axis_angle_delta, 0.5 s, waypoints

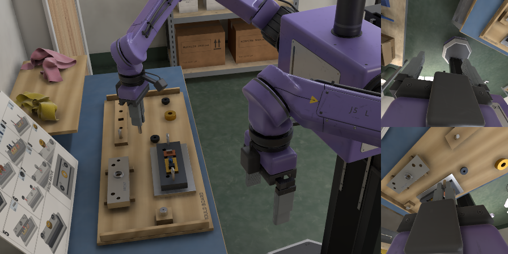R 512 -246 139, 0 -1 -100, -61 -79 0, 9. L 401 286 269, 0 0 -100, 0 -100 0, 94. Base. Camera 707 806 837, -26 -78 -57, -94 35 -5

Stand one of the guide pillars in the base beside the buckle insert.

right position: -2.6 13.0 -1.1; rotation: 0.03 0.00 -1.00 20.8; gripper: 0.0
left position: 0.0 0.0 0.0; rotation: -0.95 -0.30 -0.11 0.1
base: 0.0 0.0 0.0
